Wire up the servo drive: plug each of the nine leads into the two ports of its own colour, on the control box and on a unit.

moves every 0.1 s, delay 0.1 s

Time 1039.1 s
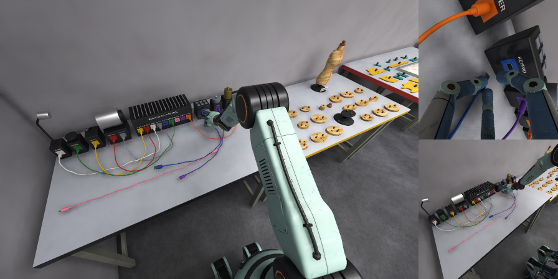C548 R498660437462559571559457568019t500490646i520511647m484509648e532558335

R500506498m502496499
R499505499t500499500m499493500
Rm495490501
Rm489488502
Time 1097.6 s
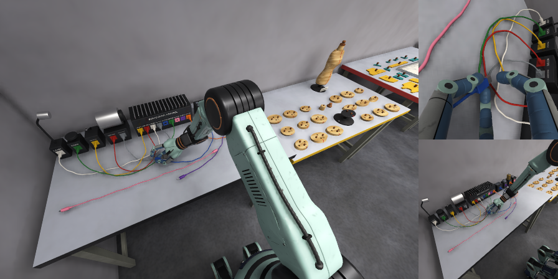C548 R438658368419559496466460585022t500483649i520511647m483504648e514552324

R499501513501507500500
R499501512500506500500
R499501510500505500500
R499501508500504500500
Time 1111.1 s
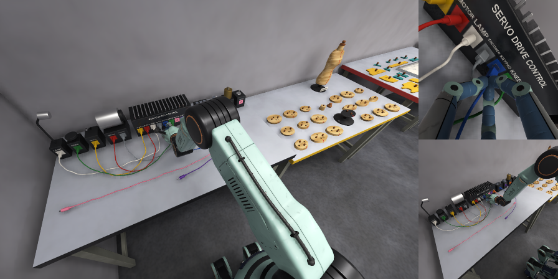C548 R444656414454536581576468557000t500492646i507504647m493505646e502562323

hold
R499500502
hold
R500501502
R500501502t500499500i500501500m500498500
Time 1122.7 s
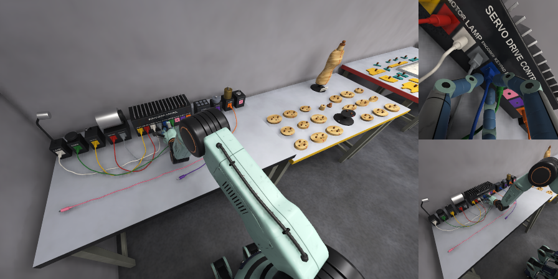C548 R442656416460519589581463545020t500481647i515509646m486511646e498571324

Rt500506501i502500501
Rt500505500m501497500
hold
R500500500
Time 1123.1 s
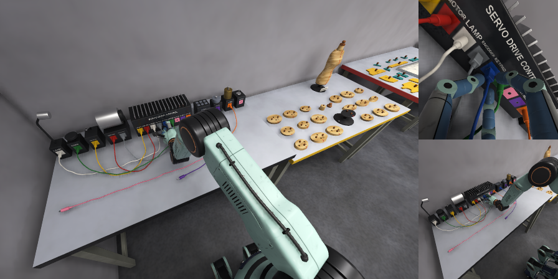C548 R443656416460520589581463545019t500485647i519511647m486509647e498571324

hold
hold
R500496498
R501490496
R503482493
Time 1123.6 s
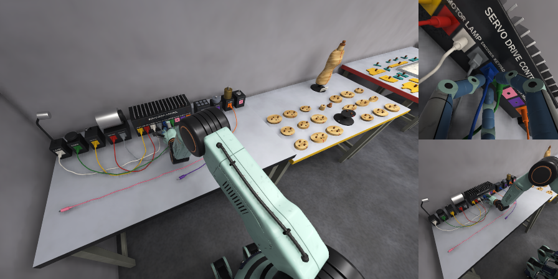C548 R443655415460520589581463545018t500486647i519511647m486508647e498570324

R504475490498499501500
R508472485493499503500
R513471482488500506500
R517476485486502507500
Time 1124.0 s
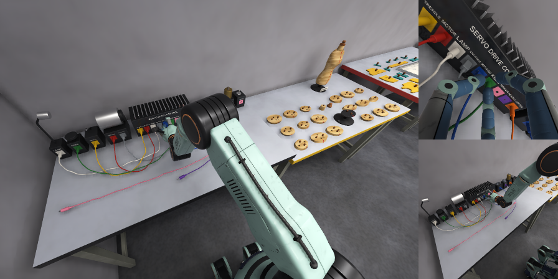C548 R450648409459524588582469547018t500486647i519511647m486508647e505562319

R519482490485503507500
R521488493485505507500
R523491494486506507500
R524493495486506507500
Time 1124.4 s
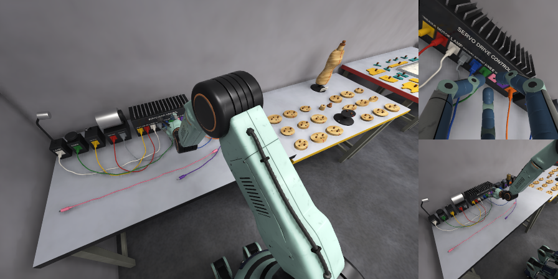C548 R454637405460538583587489548018t500486647i519511647m486508647e509543315

R525493496486506507500
R524495496486507506500
R522497495486508506500
R520498494486508506500
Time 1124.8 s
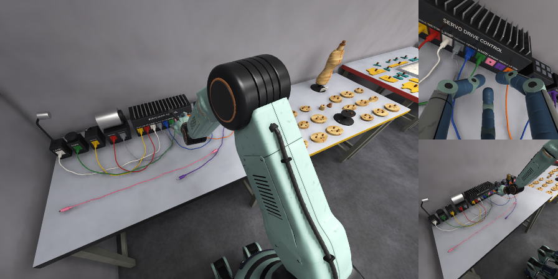C548 R465635403463551578592507539018t500486647i519511647m486508647e516534311

R519498494486508506500
R519500494487509506500
R520502494487509505500
R519502494487509505500
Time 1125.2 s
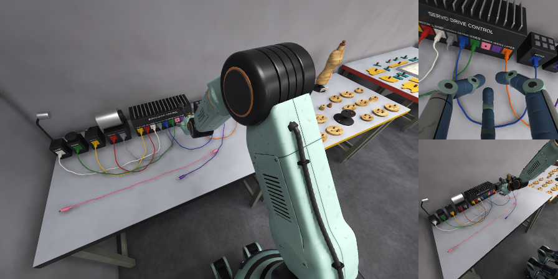C548 R474635400467563570594523524018t500486647i519511647m486508647e521529308

R519503494487510505500
R519503495488510504500
R518503495488510504500
R518503495487511504500
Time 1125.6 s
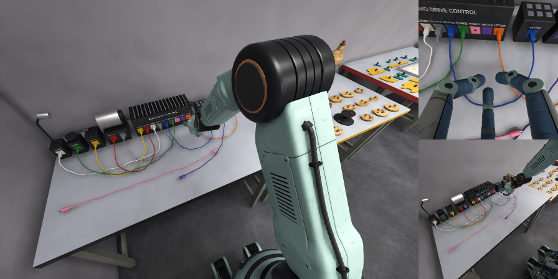C548 R482637397472573562595532504018t500486647i519511647m486508647e525526306

R518504495488511504500
R517504496488511503500
R517504496488511502500
R517505495488512502500
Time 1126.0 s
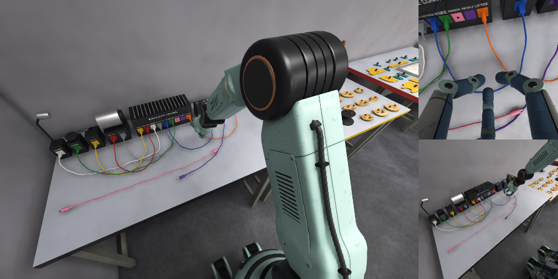C548 R490638395477583552591537482018t500486647i519511647m486508647e528525306

R516506494488512502500
R516507493489512501500
R516507492489512501500
R516506492489512500500
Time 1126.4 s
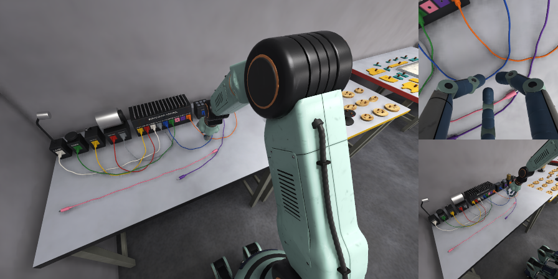C548 R497642391483590540585534459018t500486647i519511647m486508647e529525307

R515506492489512500500
R514508491488512500500
R513511490488512499500
R512513490488512498500
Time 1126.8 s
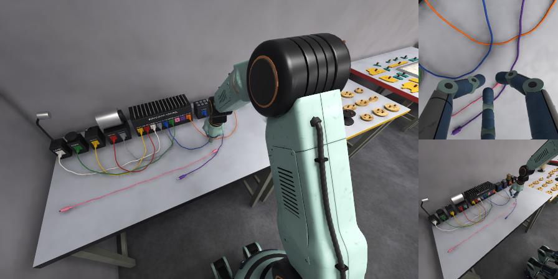C548 R504645387489596526575525439018t500486647i519511647m486508647e531526309

R511515490488512498500
R511516491489512497500
R510518492489511497500
R506520495491508497500
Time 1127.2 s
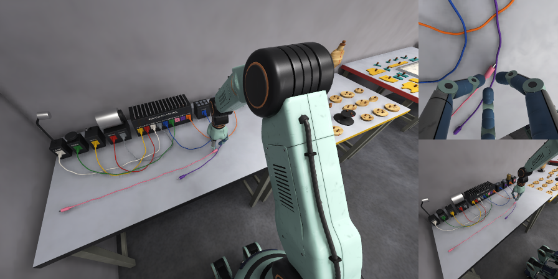C548 R509652382496599511564511423018t500486647i519511647m486508647e530530313

R504521497492506497500
R501516499495504498500
R500510500497502499500
R500505500
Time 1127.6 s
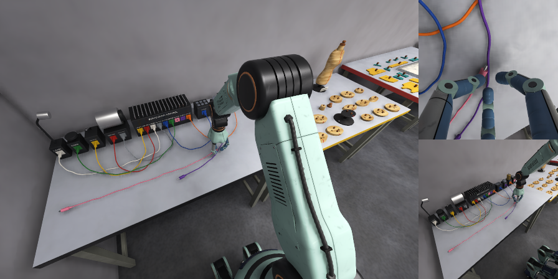C548 R515663379500600501556500417018t500486647i519511647m486508647e532541318

hold
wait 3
Rt500498499i498499500m502499500
hold
hold
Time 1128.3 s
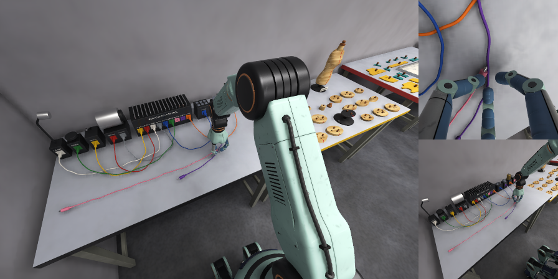C548 R511660381500600500557500418018t500485646i518510647m487507647e528538320

Rt500498499i498499500m502499500
Rt500498499m502499500
Rt500497500i498499500
Rt500496501i498499500
Rt500495501
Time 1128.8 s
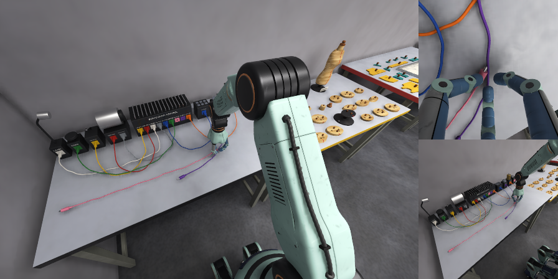C548 R511660381500600500557500418016t500482645i515509647m489506647e529538320

Rt500496501i498499500
Rt500496501
Rt500496501i498499500
Rt500496500i498499500
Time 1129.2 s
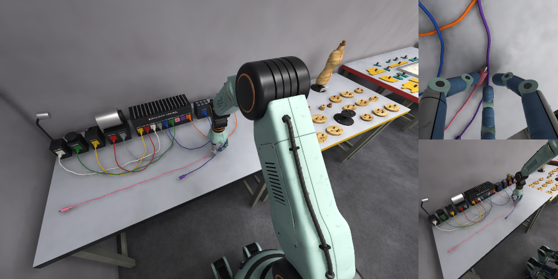C548 R511660381500600500557500418018t500477646i514508647m490506647e529538320

hold
R500500500500499500500t500499500i498499500
R499501500500498500500i498499500
R499502500500497500500
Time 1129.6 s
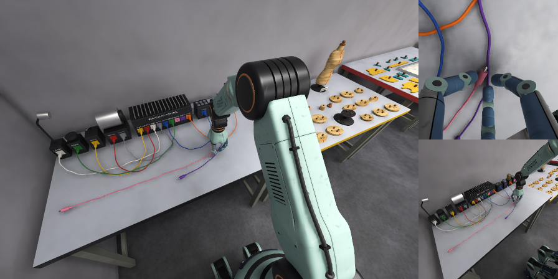C548 R511660381500600500558500418019t500473646i512507647m490506647e528538320

R499503501500495500500
R499505501500495501500
R499506500500497501500
R499505500500498500500
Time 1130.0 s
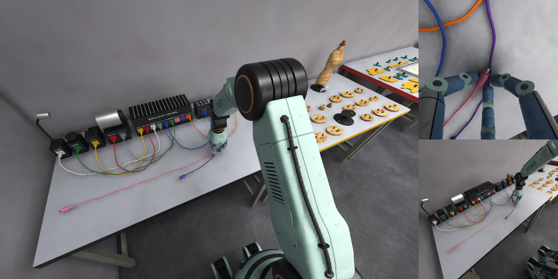C548 R510662381500600500563500422018t500474647i511506647m490506647e528539321

R499504500
R499503500
R500502499
hold
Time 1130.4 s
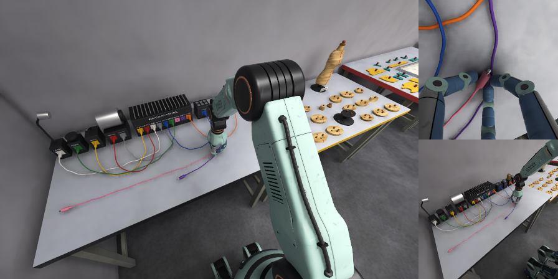C548 R510663381500600500564500423018t500474647i511506647m490506646e528540322

hold
hold
Rt500502501
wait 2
Rt500502501
Rt500502501
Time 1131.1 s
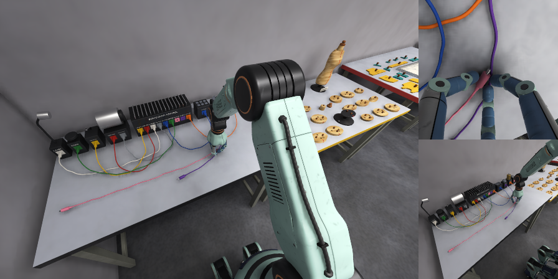C548 R510663381500600500564500423016t500475648i511506647m490505646e528540322

Rt500503500
Rt500504499
Rt500505499
hold
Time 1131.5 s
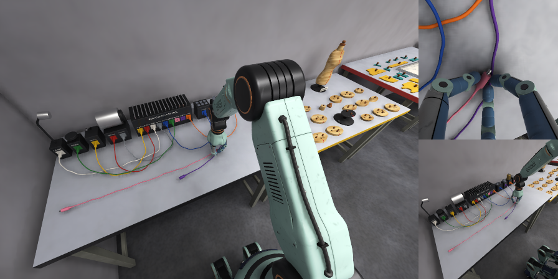C548 R510663381500600500564500423014t500478648i511506647m490505646e528540322

Rt500504499
Rt500505499
Rt500506498i499499500m499501501
Rt500506497i499498499
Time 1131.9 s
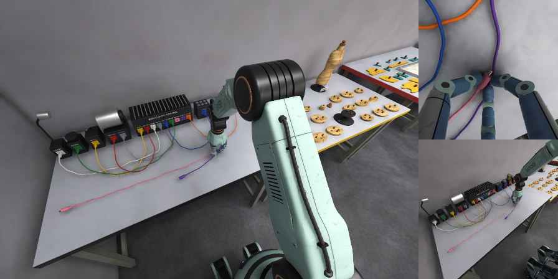C548 R510663381500600500564500423012t500481648i510507647m490506646e528540322

R500500500t500507497i499497499
R500498500t500507497i499496498m498500501
R501496499
R501494499m497498501
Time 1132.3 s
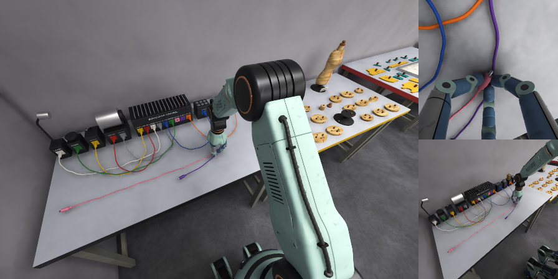C548 R510663381500600500564500423012t500483647i510507647m490507647e528540321

R500493500
R500494501
hold
hold
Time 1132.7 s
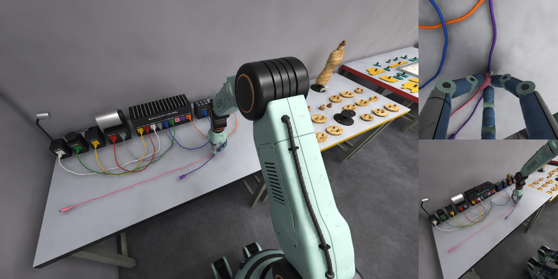C548 R510660381500600500564500423012t500484647i510507646m489507648e528538320

hold
R499498501
R498496503
R496494506500498500500
R495493510500497500500
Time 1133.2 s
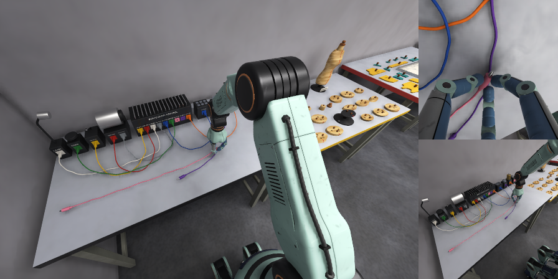C548 R510659382500600500564500423012t500484647i510507646m489507648e528538320

R493492514500497500500
R492493516500496500500
R492495518500495500500
R493496519500495500500
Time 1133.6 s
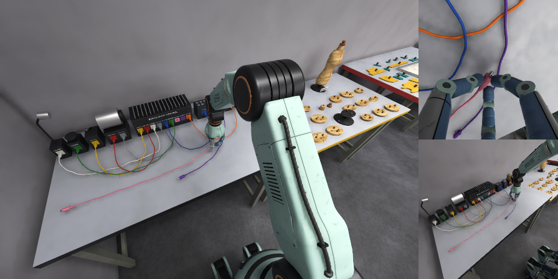C548 R507656387500600500568500426012t500484647i510507646m489507648e527540322

R493496520501495500500
R492497519501495500500
R491498520500495500500
R492499521500495500500
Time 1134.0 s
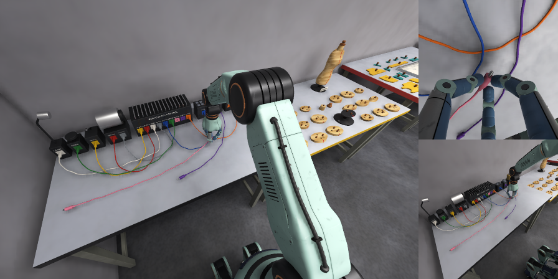C548 R503654396500600500573500432012t500484647i510507646m489507648e526546325

R492501521500494500500
R492502520500494500500
R492504518501494500500
R493507516501495500500
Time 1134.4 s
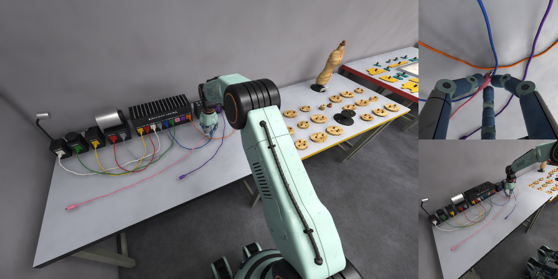C548 R500654405500600500579500438012t500484647i510507646m489507648e524555330

R495510510500497500500
R498511504500498500500
R499508502
R499506502
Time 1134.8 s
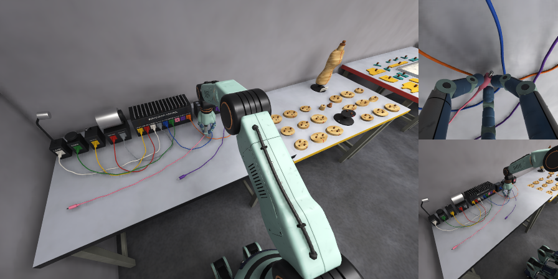C548 R502662408500600500582499443012t500484647i510507646m489507648e526566332

hold
hold
hold
R501501496t500501500m502498499
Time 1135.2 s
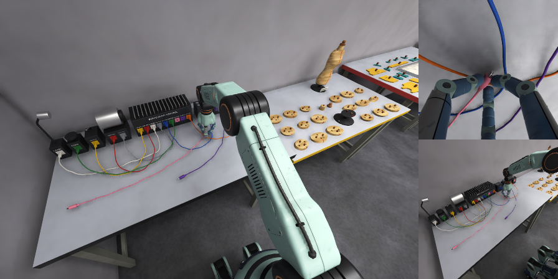C548 R501663409500600500582500443012t500484647i510507646m489507648e526567332

R502503493t500502500m503497498
R502504494t500503499m504496496
R501504496t500505498
R501503498t500507497i498496499m502496497
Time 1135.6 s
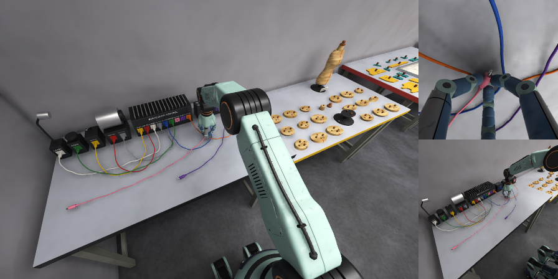C548 R498661408500600500582500443012t500482648i511506646m491506646e522562333

R500502500t500509496m501496498
hold
hold
hold
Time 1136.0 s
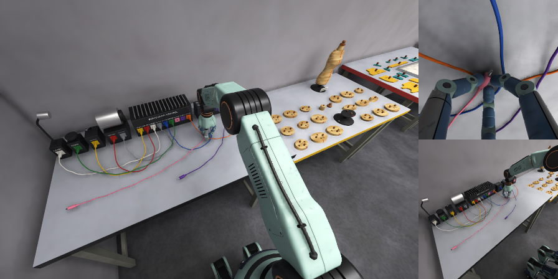C548 R498662408500600500582500443010t500484647i510506647m491506645e522562333

hold
hold
hold
Rt500485499i503502500m492505499
Rt500487497i504503500m491505499
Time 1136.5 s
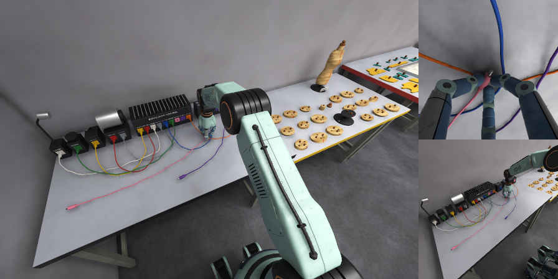C548 R498662408500600500582500443010t500484647i510506647m491506645e522562333

Rt500488496i505503500m491505499
Rt500496500i502501500m497501501
Rt500502502m502499502
Rt500504503i499499500m503498503
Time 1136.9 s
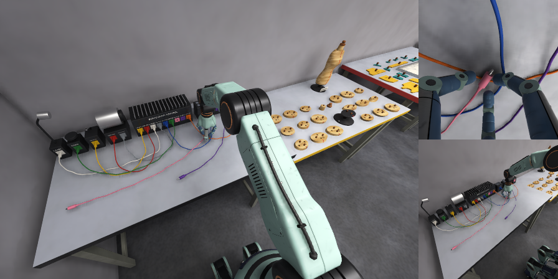C548 R498662408500600500582500443028t500471644i514509647m483510644e522562333

Rm503498502
Rt500502501
Rt500501500
Rt500501500
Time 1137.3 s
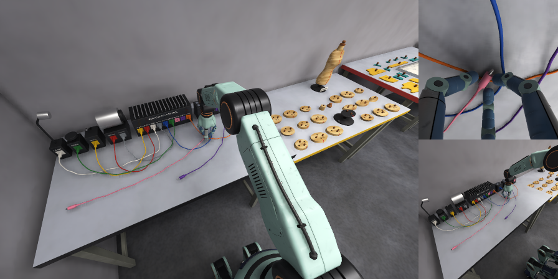C548 R498662408500600500582500443022t500475647i514508647m486508647e522562333

hold
hold
R500496500501499501500
R501492499502498503500
R502489499503498506500
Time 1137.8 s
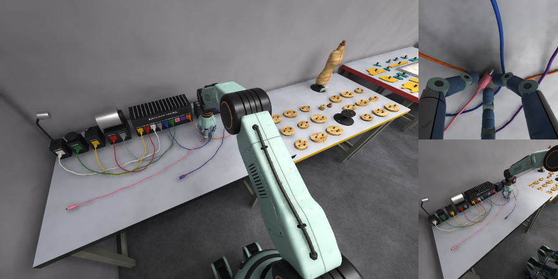C548 R498661408500600501583501444022t500475647i514508647m486508647e523561333

R501489499505497508500
R501492499508495510500
R501495498510494511500
R501497497512495510500
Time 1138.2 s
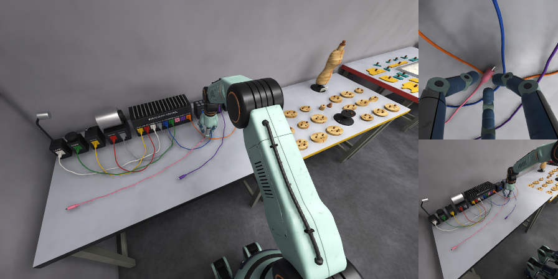C548 R498657407488599509585515449022t500475647i514508647m486508647e526552330

R500497497514496509500
R499498497515496506500
R499499497516496502500
R498499496516497499500
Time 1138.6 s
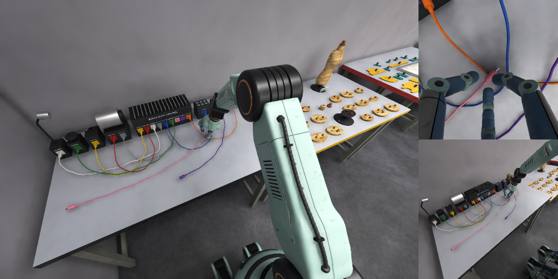C548 R498656407474593527585535460022t500475647i514508647m486508647e530543325

R497499496516498496500
R496499496515498494500
R496500496514498491500
R497500496513498489500
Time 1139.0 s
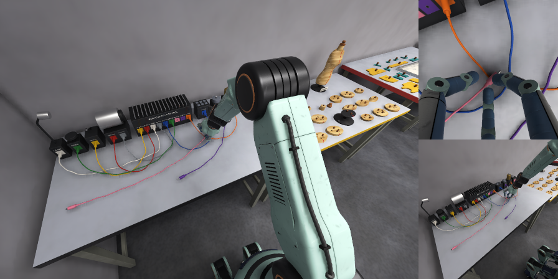C548 R496655406477585547588539472022t500475647i514508647m486508647e528538320

R497501496512498488500
R497501497510499487500
R497501498509499486500
R496502497509500485500
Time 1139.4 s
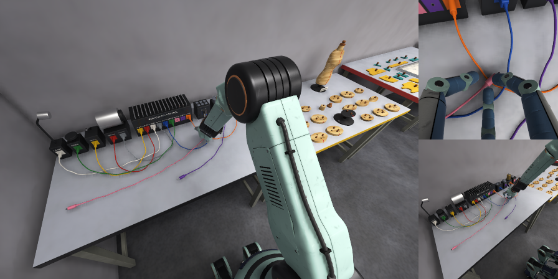C548 R496655405490578562594527481022t500475647i513508647m486508647e523537317

R496502497508500485500
R496502498507500484500
R496503498506501484500
R496504497505502484500
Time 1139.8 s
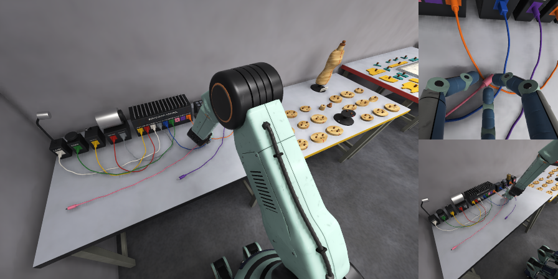C548 R495655404507570571598506484022t500475647i513508647m486508647e516540317

R496503498504502484500
R496503499503503484500
R497504499502504484500
R497504499502505484500
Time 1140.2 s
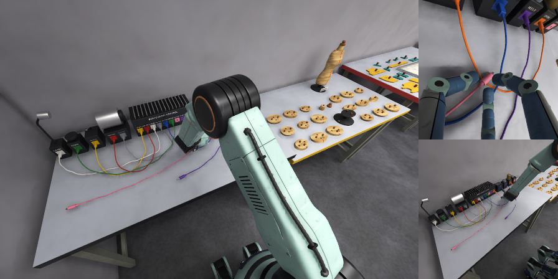C548 R494657403526562574597484480022t500475647i513508647m486508647e508547317

R498505499501505485500
R498505499500505487500
R498504500500504490500
R499504500500503493500
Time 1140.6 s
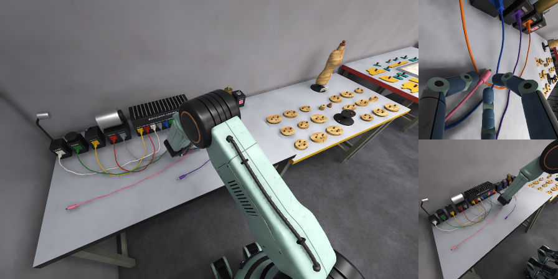C548 R493658403544554572589463473022t500475647i513508647m486508647e500555318

R500505500500502496500
hold
hold
hold
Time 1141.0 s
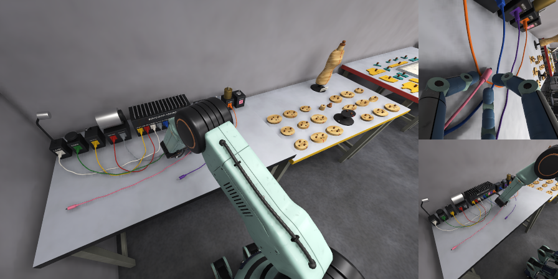C548 R493660403550550571585457471022t500475647i513508647m486508647e498560319

Rt500511500i503502500m502499500
hold
hold
hold
hold
